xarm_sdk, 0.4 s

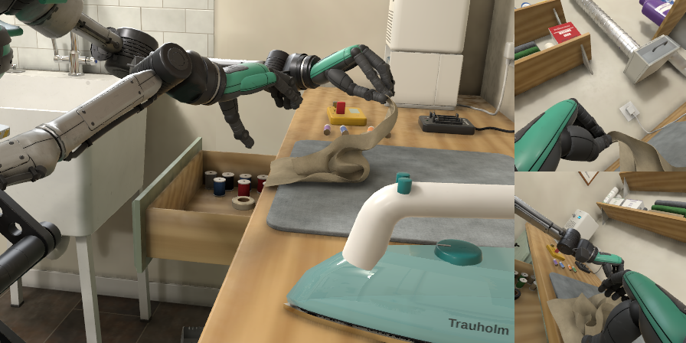R 497 144 275, 38 48 -80, 49 62 61, 72, tips 15 3 124, 21 91 125, 4 90 125, -13 91 122, -27 91 109. L 681 239 311, 77 -36 -52, -47 23 -85, 0, tips 22 -43 124, 17 -52 126, 5 -43 122, -13 -47 121, -28 -49 109. Camera 607 -720 471, -13 94 -31, 99 15 3
right.set_servo_cartesian([496.9, 143.7, 275.5, 142.7, 0.0, 141.6])
right.set_gripper_position(639)
right.move_thumb(15.3, 3.3, 124.2)
right.move_index(20.8, 90.6, 125.1)
right.move_middle(3.6, 90.3, 125.0)
right.move_ring(-12.7, 91.2, 122.0)
right.move_little(-27.2, 91.0, 108.5)
left.set_servo_cartesian([680.5, 238.5, 311.2, -121.3, 0.3, -115.3])
left.set_gripper_position(0)
left.move_thumb(22.3, -43.2, 123.7)
left.move_index(16.6, -51.6, 125.5)
left.move_middle(4.7, -43.5, 122.2)
left.move_ring(-12.7, -46.8, 121.3)
left.move_little(-27.6, -49.2, 109.1)

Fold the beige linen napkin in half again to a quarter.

right.set_servo_cartesian([497.0, 143.7, 275.4, 142.7, -0.1, 141.6])
right.move_thumb(15.5, 3.4, 124.2)
right.move_index(20.7, 90.5, 125.0)
right.move_middle(3.7, 90.5, 125.1)
right.move_little(-27.5, 92.5, 108.5)
left.set_servo_cartesian([711.9, 235.0, 293.3, -122.5, 0.4, -113.7])
left.move_thumb(18.2, -62.2, 115.0)
left.move_index(19.7, -35.7, 119.8)
left.move_middle(4.7, -43.0, 122.0)
left.move_ring(-12.6, -47.1, 121.6)
left.move_little(-27.6, -49.8, 109.2)
